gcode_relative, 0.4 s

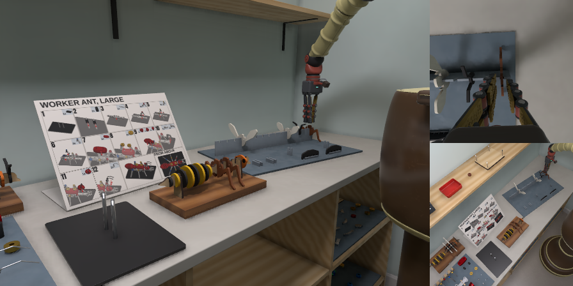R 772 -126 116, 0 0 -100, 17 -99 0, 20. Base. Camera -431 849 338, 90 -36 -23, -37 -93 0

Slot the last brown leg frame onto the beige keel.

G91 G1 X0.1 Y-0.8 Z-10.4
